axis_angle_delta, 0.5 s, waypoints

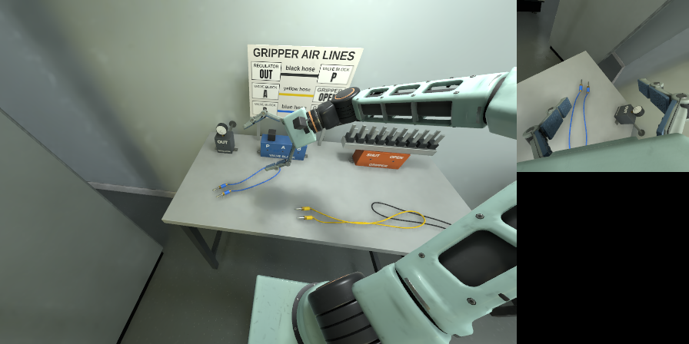R 423 216 246, -8 84 -54, 40 52 75, 138. Base. Camera -1 146 607, 67 10 -74, 14 -99 0

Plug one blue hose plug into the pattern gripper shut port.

position: 1.6 3.5 -4.7; rotation: -0.03 -0.68 0.73 38.4
base: 0.0 0.0 0.0
